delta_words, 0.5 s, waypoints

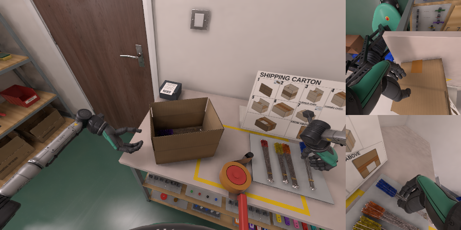R 568 559 284, 5 99 12, 95 -1 -30, 12, tips 16 32 124, 20 60 126, 4 59 124, -12 57 122, -28 57 109. L -143 504 352, 99 3 16, -6 -84 54, 36, tips 15 -21 124, 21 -72 125, 4 -72 125, -12 -73 122, -28 -74 109. Base. Head 0 45. Camera 1432, 0 72 69, 100 0 0

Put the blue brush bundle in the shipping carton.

R left 1 up 16 near 1 tipaway 0 close 12t500516495i500488496m500498499r500497499l500500500 L right 0 close 1t500500500i500500500m500500500r500500500l500500500 B500500500
